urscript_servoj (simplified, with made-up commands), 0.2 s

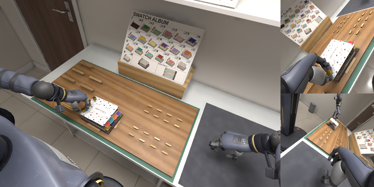R joints 69 74 -80 77 124 -79 -94, 465 -434 115, 0 0 -100, 0 100 0, 17, tips 17 24 107, 17 69 107, 6 43 74, -10 40 66, -21 39 60. L joints 70 77 -102 144 29 -54 62, 362 212 90, 0 0 -100, -92 39 0, 15, tips 15 -31 126, 24 -60 126, 6 -61 126, -10 -40 66, -22 -39 60. Torso joints 705. Base. Camera 92 -241 748, 58 29 -76, 48 -87 3
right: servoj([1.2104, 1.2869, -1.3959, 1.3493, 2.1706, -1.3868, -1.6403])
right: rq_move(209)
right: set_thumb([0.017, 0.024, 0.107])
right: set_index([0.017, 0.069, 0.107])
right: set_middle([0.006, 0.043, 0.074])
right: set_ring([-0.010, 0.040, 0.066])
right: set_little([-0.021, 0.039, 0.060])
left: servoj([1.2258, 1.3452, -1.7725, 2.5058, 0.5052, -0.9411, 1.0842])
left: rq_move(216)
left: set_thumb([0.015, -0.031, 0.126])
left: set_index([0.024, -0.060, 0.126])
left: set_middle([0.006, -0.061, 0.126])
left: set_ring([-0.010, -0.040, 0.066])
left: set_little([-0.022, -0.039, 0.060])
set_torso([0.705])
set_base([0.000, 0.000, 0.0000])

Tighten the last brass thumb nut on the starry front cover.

right: servoj([1.2107, 1.2869, -1.3959, 1.3500, 2.1704, -1.3867, -1.6394])
right: set_thumb([0.017, 0.023, 0.107])
right: set_ring([-0.010, 0.040, 0.065])
right: set_little([-0.021, 0.039, 0.059])
left: servoj([1.2633, 1.3797, -1.7899, 2.4579, 0.6560, -0.7835, 0.7937])
left: rq_move(254)
left: set_thumb([0.015, -0.037, 0.123])
left: set_index([0.024, -0.054, 0.126])
left: set_middle([0.006, -0.059, 0.125])
left: set_ring([-0.010, -0.040, 0.065])
left: set_little([-0.021, -0.039, 0.059])
set_base([0.000, 0.000, -0.0002])
